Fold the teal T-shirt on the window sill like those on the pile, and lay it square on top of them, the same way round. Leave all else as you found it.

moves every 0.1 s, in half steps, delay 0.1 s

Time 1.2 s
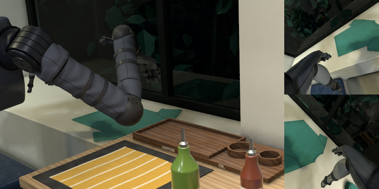C516 R492602670500600500557500582096t515488623i521606624m504606625r487607622l472604602e482601584 L390608707500600500443500418096t515512623i521394624m504394625r487393622l472396602e302593695

hold
R502500494500502500500
R507498486500506500500
R517498472500512500500
R523498461500516500500
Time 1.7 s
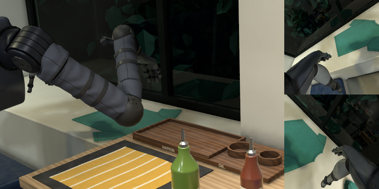C516 R493602668500600500559500581096t515488623i521606624m504606625r487607622l472604602e482601583 L390608707500600500443500418096t515512623i521394624m504394625r487393622l472396602e302593695

R529498449500522500500
R533496438500526500500
R540494432500530500500
R501500498500500500500
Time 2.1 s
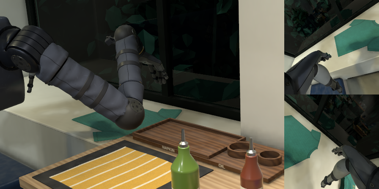C516 R497602660500600500568500573096t515488623i521606624m504606625r487607622l472604602e483601577 L390608707500600500443500418096t515512623i521394624m504394625r487393622l472396602e302593695

hold
R503500499
hold
hold
R495502502t500504501i500496501m500496500r500496500l500497502 L506500502t500496501i500504501m500504500r500504500l500503502
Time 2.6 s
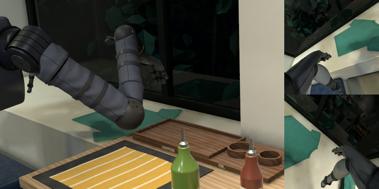C516 R497602660500600501568499573096t515488623i521606624m504606625r487607622l472604602e483601577 L390608707500600500443500418096t515512623i521394624m504394625r487393622l472396602e302593695

R487504506t500512501i500488501m500488500r500488500l500491505 L508504507500502500500t500489501i500512501m500512500r500512500l500509505
R477506511t500511501i500488501m500488500r500488500 L512508513i500512501m500512500r500512500
R469508514499502502500t500513500i500488500m500488500r500488500l501491504 L515512516500502500500t500487500i500512500m500512500r500512500l501509504
R463510519t500512500i500489500m500488500r500488500l501490503 L518512520500504500500t500488500i500511500m500512500r500512500l501510503
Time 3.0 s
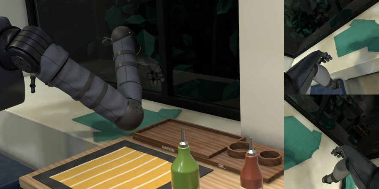C516 R494603661500600501569499573080t515499624i521593626m504595625r488595622l472596607e482602578 L392609709500600500442500418081t515502624i521406626m504405625r488405622l472404607e303593695

R456512520500502500500t500512500i500489500m500488500r500488500l501491502 L521516525500504500500t500487500i500511500m500512500r500512500l500510502
R452516521t500513500i500489500m500488500r500488500l500487501 L525520526500504500500t500486500i500511500m500512500r500512500l500513501
R449520522500502500500t500512500i500489500m500488500r500488500l500487500 L526522529501506498500t500488500i500511500m500512500r500512500l500513500
R449524522t500510500i500488500m500488500r500488500l500488500 L526522529501506498500t500490500i500512500m500512500r500512500l500512500
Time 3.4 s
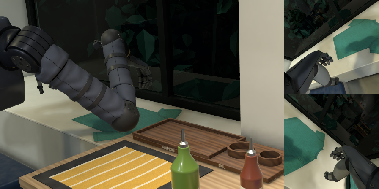C516 R484606666500600501570500572051t515514624i521580626m504581625r488580622l473582609e478605583 L397613714500600499440499420051t515486624i521420626m504420625r488419622l472418609e306594696

R450526520500502500500t500509500i500494500m500495500r500495500l500495500 L524524528500504500500t500492500i500506500m500505500r500505500l500505500
R453526519t500502500i500495500m500495500r500495500l500496500 L525524526502504501500t500498500i500505500m500505500r500505500l500504500
R455528518500502500500t500503500 L523526525501506498500t500497500
R457530518t500502499i500496499 L523526525501506498500t500498499i500503499m500502499
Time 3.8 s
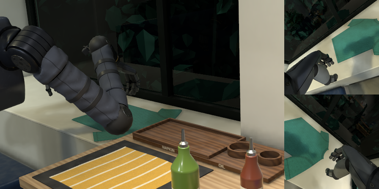C516 R474611670500600501571500571034t515522624i521571626m504571625r488571622l473573609e473608587 L402618721500600500437500423034t515478624i521429626m504429625r488428622l472427609e309595696

R458530516500502500500t501512497i500493498m500496499 L521528525500504500500t501488497i500507498m500504499
R460532515t500501500i501500500m500499500 L523528525500504500500t500498500i500502500m500501500
R463534514500502500500i500502501 L521528523500506500500t500493499i500504500m500502500
R465534513500502500500 L521528523502506501500t499505502i500496501m500499501
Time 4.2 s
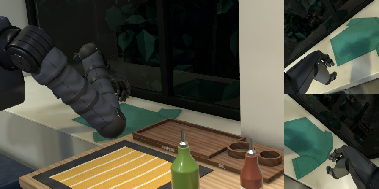C516 R465618673500600500572500570024t515528623i521567625m504568625r488570622l473572609e468612590 L407625726500600499434499425023t516472623i521434625m504432625r488430622l472428609e313597696

R464534512m500501500 L521528523503506499500
R466536511500502500500 L520528522501504498500
R469536510 L518530521500504500500
R472538507500502500500 L518532520500506500500t500501500
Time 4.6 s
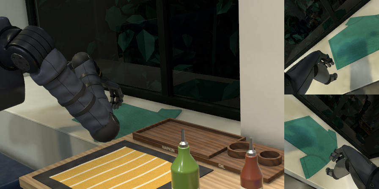C516 R457626676500600500573500568030t515525624i521569626m504569625r488570622l473572609e462615591 L411631731500600500431500428029t515475625i521431625m504431626r488430622l472428609e316598695

R474540507 L518532520501506498500
R475544506500502500500e485510495 L517534519501504498500
R475548506 L517536517500504500500
R480546503499502502500 L515534516500504500500
